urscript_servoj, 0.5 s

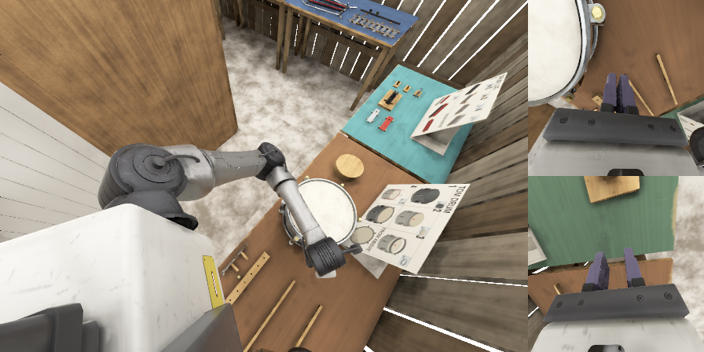R joints 26 1 -147 126 -147 95 -50, -151 -108 133, -28 -24 -93, -45 89 -9, 27. L joints 45 22 -81 117 -142 92 71, 359 -2 209, 17 -12 -98, -29 -95 7, 5. Torso joints 759. Base. Head 70 64. Camera 181 58 867, 15 41 -90, 94 -35 0
servoj([0.4516, 0.0176, -2.5615, 2.2052, -2.5601, 1.6569, -0.8792]) # right
rq_move(182) # right
servoj([0.7770, 0.3754, -1.4127, 2.0402, -2.4720, 1.6081, 1.2333]) # left
rq_move(242) # left
set_torso([0.759])
set_base([0.000, 0.000, 0.0000])
set_head([1.2147, 1.1197])

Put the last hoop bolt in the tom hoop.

servoj([0.6617, 0.4340, -1.6700, 2.2782, -2.6398, 1.6477, 1.1161]) # left
rq_move(182) # left
set_base([0.000, 0.000, -0.0003])
